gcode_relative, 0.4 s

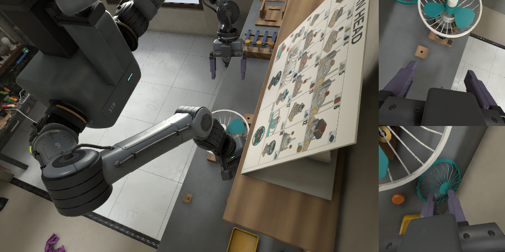R 565 -93 149, 51 6 -86, 71 53 47, 24. L 414 190 215, 9 -49 -87, -98 -18 0, 94. Base. Camera 631 -364 907, -34 40 -85, 91 36 -20

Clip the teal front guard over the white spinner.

T1 G91 G1 X35.4 Y-21.7 Z-33.5 A-22.9 B-8.2 C30.1 S24.3
